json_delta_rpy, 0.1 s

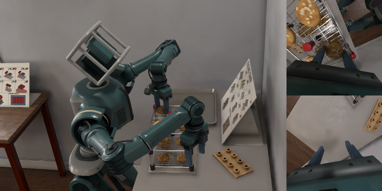R 463 -332 262, 0 0 -100, 53 85 0, 70. L 295 52 227, 0 0 -100, -70 71 0, 53. Base. Camera 539 -1399 1127, -19 85 -49, 98 16 -11

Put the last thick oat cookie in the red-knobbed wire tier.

{"left": {"position": {"x": 1.0, "y": 0.0, "z": -0.9}, "grip": 0.47}}
